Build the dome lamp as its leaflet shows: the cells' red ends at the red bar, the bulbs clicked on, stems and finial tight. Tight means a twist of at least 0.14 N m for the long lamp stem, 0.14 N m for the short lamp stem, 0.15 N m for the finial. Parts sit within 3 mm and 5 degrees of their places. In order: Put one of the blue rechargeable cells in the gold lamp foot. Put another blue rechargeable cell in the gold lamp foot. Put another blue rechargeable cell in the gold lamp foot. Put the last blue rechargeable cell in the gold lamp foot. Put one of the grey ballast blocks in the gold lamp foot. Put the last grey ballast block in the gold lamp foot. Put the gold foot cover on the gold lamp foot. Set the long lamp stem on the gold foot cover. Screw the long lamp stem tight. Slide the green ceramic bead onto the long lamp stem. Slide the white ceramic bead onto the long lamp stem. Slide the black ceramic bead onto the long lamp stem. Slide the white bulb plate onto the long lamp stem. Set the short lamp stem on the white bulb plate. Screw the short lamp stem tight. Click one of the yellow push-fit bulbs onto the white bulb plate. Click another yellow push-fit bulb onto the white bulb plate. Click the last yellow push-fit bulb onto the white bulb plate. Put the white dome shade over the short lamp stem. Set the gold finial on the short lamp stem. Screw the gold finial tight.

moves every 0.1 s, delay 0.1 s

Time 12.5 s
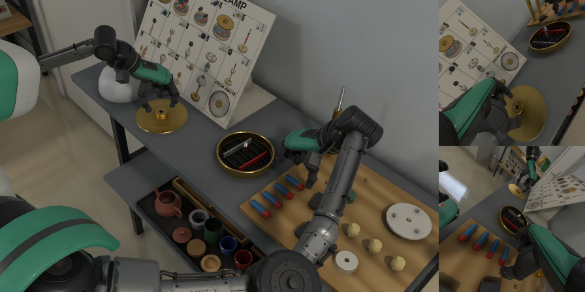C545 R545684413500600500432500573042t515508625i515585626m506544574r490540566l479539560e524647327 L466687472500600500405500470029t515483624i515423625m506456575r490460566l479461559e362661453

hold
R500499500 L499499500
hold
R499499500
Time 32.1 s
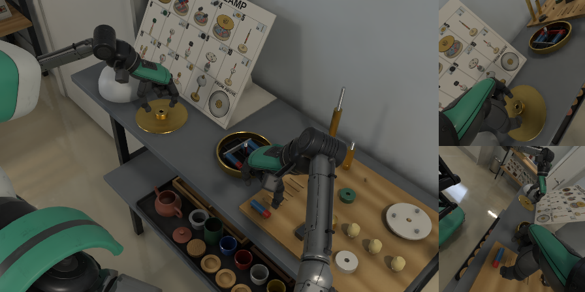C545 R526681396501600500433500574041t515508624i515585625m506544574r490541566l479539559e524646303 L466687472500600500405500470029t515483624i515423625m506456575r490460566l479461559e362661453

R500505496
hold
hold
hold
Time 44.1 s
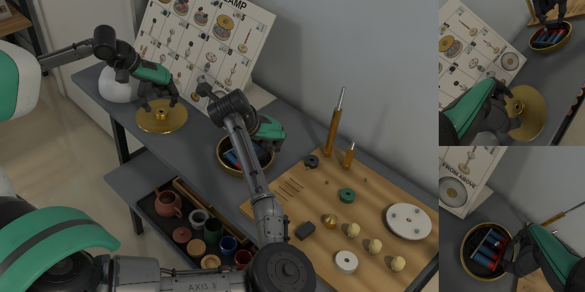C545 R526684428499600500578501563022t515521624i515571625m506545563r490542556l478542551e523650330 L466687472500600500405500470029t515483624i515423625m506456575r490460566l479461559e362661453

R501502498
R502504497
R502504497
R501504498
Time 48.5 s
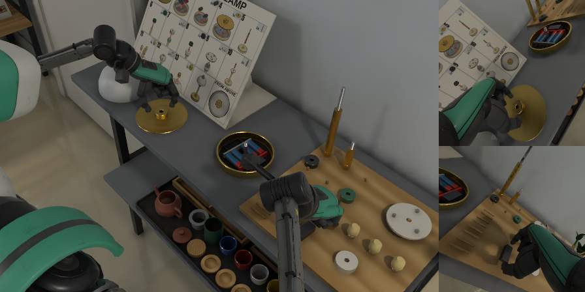C545 R548686380500600500578500563027t515517624i515576625m506543574r490540566l479539560e518636280 L466687472500600500405500470029t515483624i515423625m506456575r490460566l479461559e362661453

R500506500t500504500i500495500
R500503499t500504500i500495500
Rt499500500i500499500
Rt500505499i501494499m500500499r500500499l500500499
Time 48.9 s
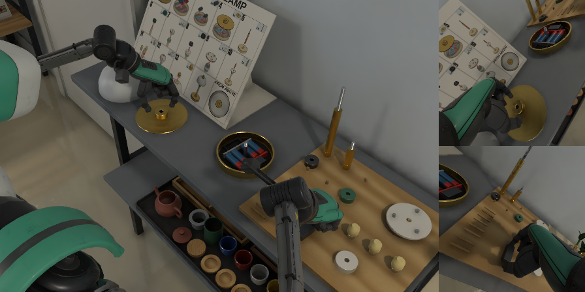C545 R548688380500600500577500563023t515520625i515572626m506543574r490540566l479539560e518636280 L466687472500600500405500470029t515483624i515423625m506456575r490460566l479461559e362661453

R500500500t500510498i501489498m500500497r500500497l500500497
Rt501513498i502487497l501500497
R500499500t501512498m500500497r500500497
R500496500t501514498i502486497m500500497r500500497l501501497
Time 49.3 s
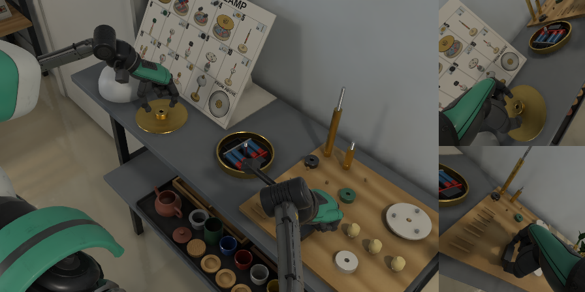C545 R548688380500600500578500563022t515521624i515571625m507543571r490540563l479539557e518636280 L466687472500600500405500470029t515483624i515423625m506456575r490460566l479461559e362661453

R499492501m500500497
R496488506i501487497m500500497r500500497
R492485514m500500497r500500497l500500498
R487484524
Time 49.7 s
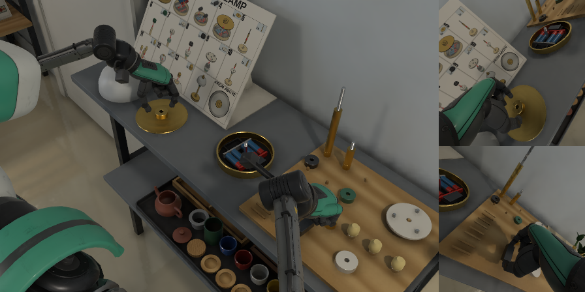C545 R547685382500600500578500563021t515521625i515571625m507543568r490540560l479540554e518636281 L466687472500600500405500470029t515483624i515423625m506456575r490460566l479461559e362661453

R483485534m500500497r500501497l500500498
R479489541e514514543
R476490545e513512548
R475491545m500501498r500501499l500501499e509512551
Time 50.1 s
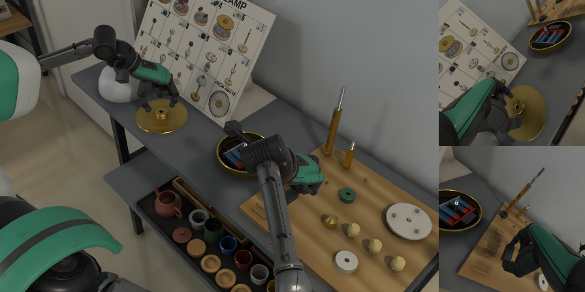C545 R539679398500600500578500563021t515521625i515571625m507543565r490541557l479540552e523642295 L466687472500600500405500470029t515483624i515423625m506456575r490460566l479461559e362661453

R475491545e505510552
R476490545e502505552
R475492545t501513497m500501499r499501499l500501499
R475493545
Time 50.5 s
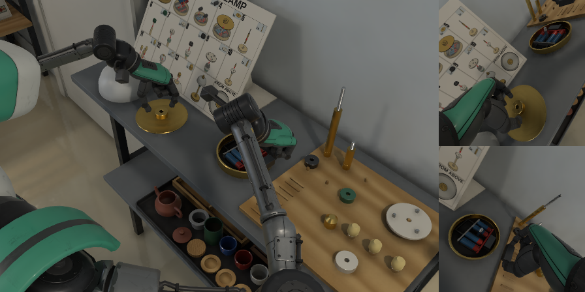C545 R528676417500600500578500563022t515521625i515571625m507544563r490541557l478541551e526646317 L466687472500600500405500470029t515483624i515423625m506456575r490460566l479461559e362661453

R476495545
R478503541
R480511536
R485517528e489504525
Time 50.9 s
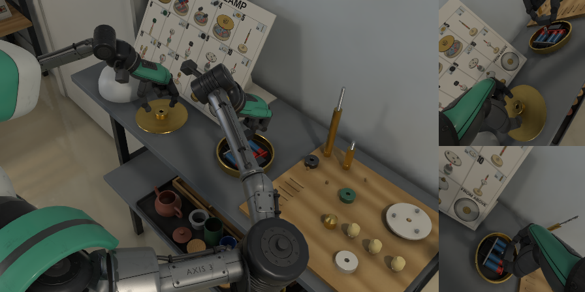C545 R517676438500600499578501563022t515521624i515571625m507545562r490542556l478542551e520648342 L466687472500600500405500470029t515483624i515423625m506456575r490460566l479461559e362661453

R490521518e492505515
R495518509e496506506
R498512502
R500505500
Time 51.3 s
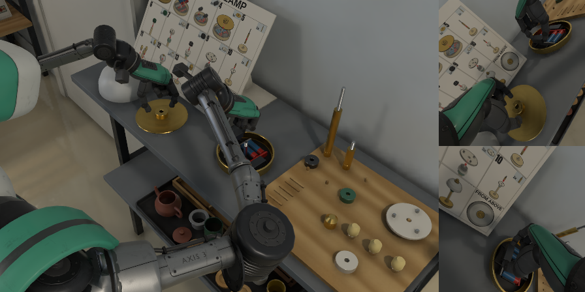C545 R514684443500600500578500563022t515521624i515571625m507545562r490542556l478542551e518650347 L466687472500600500405500470029t515483624i515423625m506456575r490460566l479461559e362661453

hold
hold
hold
hold
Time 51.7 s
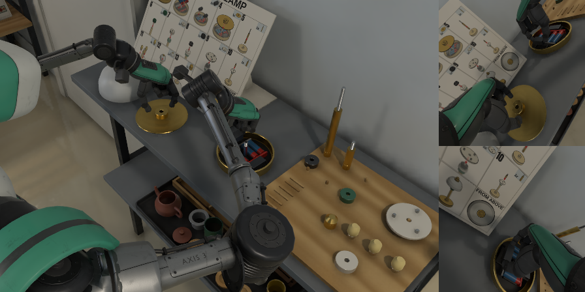C545 R514684444500600500578500563022t515521624i515571625m507545562r490542556l478542551e518650346 L466687472500600500405500470029t515483624i515423625m506456575r490460566l479461559e362661453

hold
hold
R499501500
R499503500500501500500
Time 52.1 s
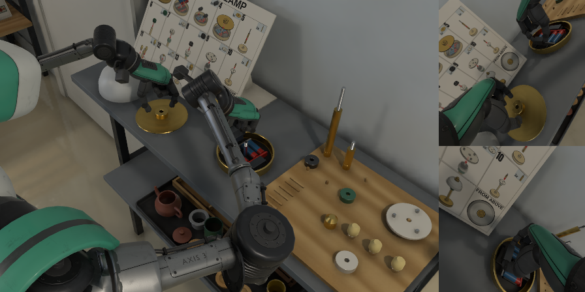C545 R514685444500600500578500563022t515521624i515571625m507545562r490542556l478542551e518650346 L466687472500600500405500470029t515483624i515423625m506456575r490460566l479461559e362661453

R499504501
R499504501
R499504500
R500503499
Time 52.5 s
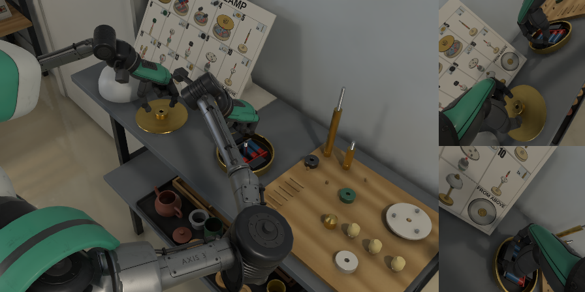C545 R514687444500600500578500562022t515521624i515571625m507545562r490542556l478542551e517651347 L466687472500600500405500470029t515483624i515423625m506456575r490460566l479461559e362661453

R501502499
R501502499
R500504499
R500505499
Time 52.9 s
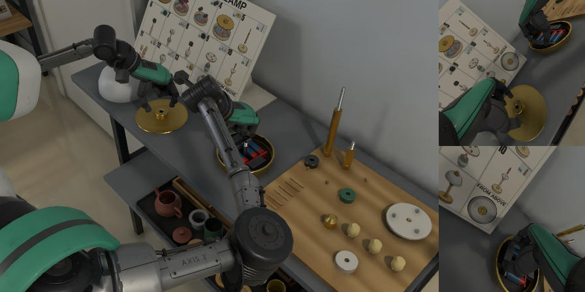C545 R514689443500600500578500562022t515521624i515571625m507545562r490542556l478542551e517652346 L466687472500600500405500470029t515483624i515423625m506456575r490460566l479461559e362661453

R500504499
hold
hold
Rt501508499i501492499r500501500 L500502500t500495500i500504500
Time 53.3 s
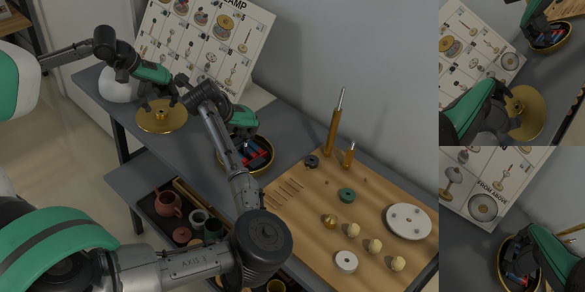C545 R514690443500600500578500562022t515521624i515571625m507545562r490542556l478542551e517652346 L466687472500600500405500470029t515483624i515423625m506456575r490460566l479461559e362661453

R500500500500499500500t500501500i500499500r500501500 L500505500
R500500500500498500500t500499500i500501500r500499500 L500508500i500504500
R500499500500498500500t500499500i500502500r500499500 L501509501t500496500i500504500
R501495499500498500500t500498500i500502500 L501508501i500504500
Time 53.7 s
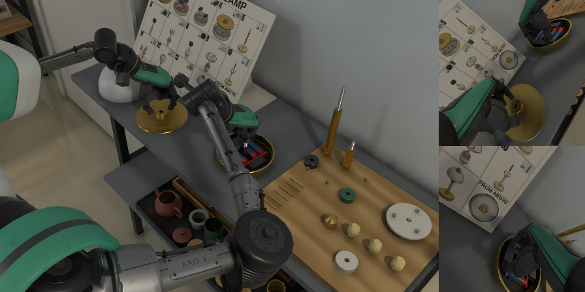C545 R514690443500600500577500564025t515519625i515572625m507545562r490542556l478542551e517652346 L466690472500600500405500470022t515479624i515426625m506456575r490460566l479461559e362662453

R502489496500497500500t500498500i500502500 L501506501i500504500
R505484491500494500500t500493500i500507500m500499503r500499502l500499502 L500503500t500497500i500504500
R508481485499491500500i500508500m500498507r500499506l500499503
R512481479499487500500m500499508l501498506 Lt500497500i500504500
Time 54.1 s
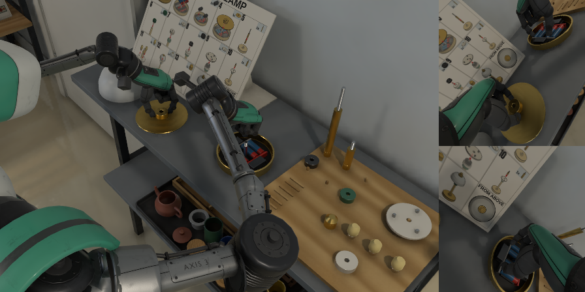C545 R516685441500600500572500569031t515515625i515577626m507545564r490541557l478541552e519651343 L467692472500600500405500470017t515476624i515431625m506456575r490460566l479461559e362663453

R515483475500483500500m500499507l500500504 Lt500498500i500502500
R516484473500482500500m500500505r500500502l500500502e511490462 Lt501490498i501510498m500500498r500499498l500500498
R516484473500482501500r500500502l500500502 L500499500t502482495i503517495m500500497r500500497
R516483474500482501500t500501500m500500502r500500502 L500496500t502480494i503520494m500500497l501500497
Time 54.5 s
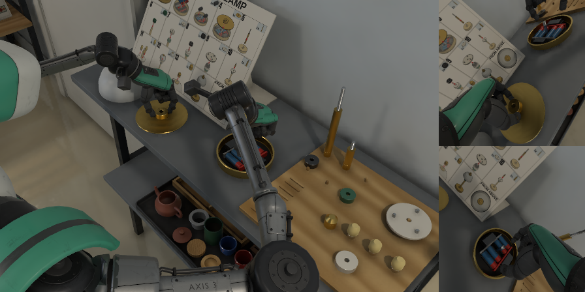C545 R522677430501600500553500585036t515512625i515581625m507543573r490540562l478540556e524647329 L467692472500600500405500470015t515474624i515432625m506457574r490460565l478460559e362662453

R516485473500481501500r500500502 L502491498t502479494i503521493m500500497r500500497
R516484473500481501500r500500502l500500501 L507483495500502500500m500500497r500500497l501499498
R516484472499482500500r500500502l500500501 L514476490500503500500m500500497l501500498
R516484472499482500500 L523471484500504500500m500500497r500500497l500500498
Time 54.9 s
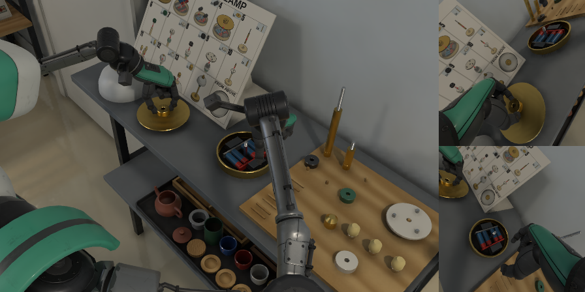C545 R529670418500600500527500596035t515512625i515581625m507543574r490540565l478540558e526644315 L469687471500600500404500471014t515474624i516433625m506456570r490460561l479460556e363662453

R517485473500482501500 L530470478500506500500
R517485473500482501500 L535471474500507500500m500500497r500499497l500500498
R516484473500482500500l501499501 L539474472500507500500
R515485475500483500500 L540477471500507500500m500500497r500499498l500499498
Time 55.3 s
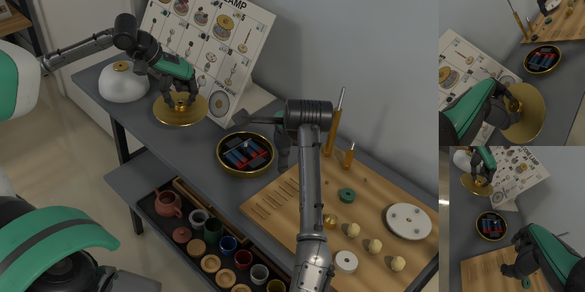C545 R536663406500600500500500600035t515512625i515581625m507543574r490540566l478540559e525641305 L482675461500600500402500480014t515474624i516433625m506456566r490460559l479460553e378658454

R513487478499485500500 L540481470500508499500
R509491484499489500500 L541488470500508499500
R506494490500493500500 L542496470500508500500m500499498r499499499l500499499
L542504470500508500500
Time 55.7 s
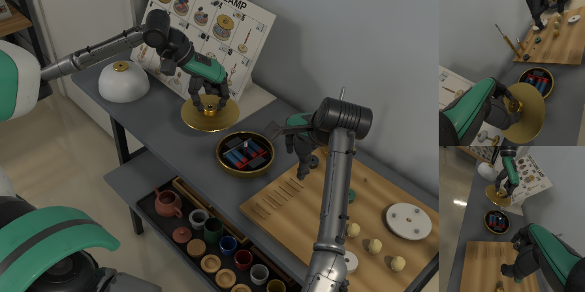C545 R541658398501600500480500598035t515513625i515581625m507543574r490540566l479539560e525639301 L501669449499600500400499492014t515474624i516433625m506456564r490459557l478459552e397654451

R501499499 L540510471500508499500e532494482
L533514476501506499500r500498499
R499499500 L524514483501504499500
L514511490500503498500
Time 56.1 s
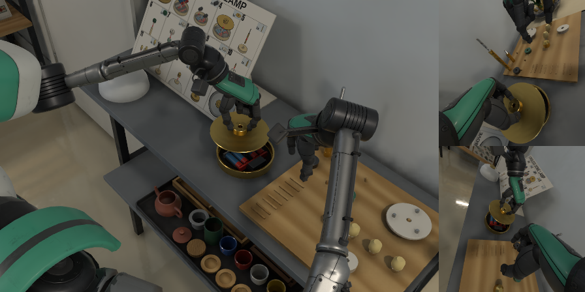C545 R542658397501600500479500598035t515513625i515581625m507543574r490540566l479539560e525639301 L517674437499600500400499502014t515473624i516433625m506455563r490457556l478458551e412651443

L506509496
hold
hold
hold
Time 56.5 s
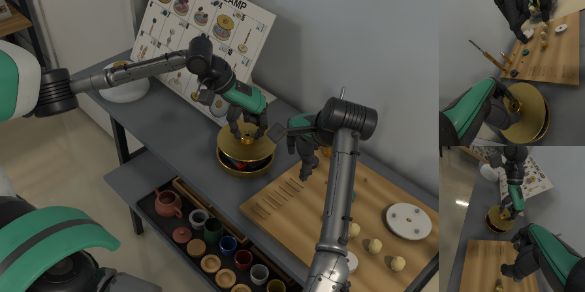C545 R542658398501600500479500598035t515513625i515581625m507543574r490540566l479539560e525639301 L520677435500600500400500504014t515474624i516433625m506455563r490457556l478458551e414652440

hold
hold
hold
hold
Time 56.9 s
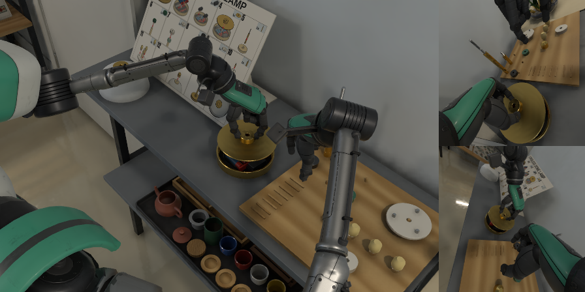C545 R542658397501600500479500598035t515513625i515581625m507543574r490540566l479539560e525639301 L520677435500600500400500504014t515474624i516433625m506455563r490457556l478458551e414652440

Rt500499500i501501500m500500501
Rt500494501i502507501m499501512
Rt500485501i505516501m498513534
Rt500479499i506521499m499544548
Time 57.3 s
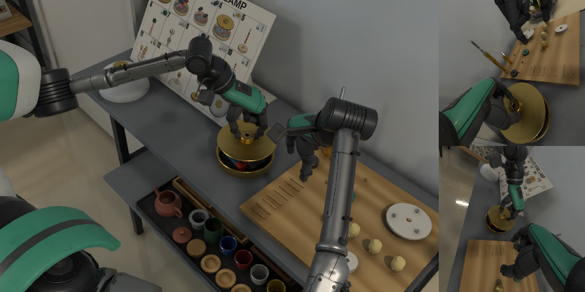C545 R542658397501600500479500598040t515509625i516586626m506543581r490540566l479539560e525639301 L520677435500600500400500504014t515474624i516433625m506455563r490457556l478458551e414652440

Rt500482497i506514498m501558538
Ri505509498m502550517
Rm501527502 L500499499
hold
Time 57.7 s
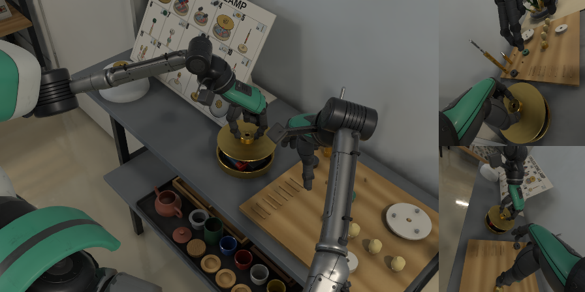C545 R542658397501600500479500598096t515489623i524606624m506603626r490540566l479539560e525639301 L520677435500600500400500504014t515474624i516433625m506455563r490457556l478458551e414652440

Rt500499500
Rm500501500
hold
hold
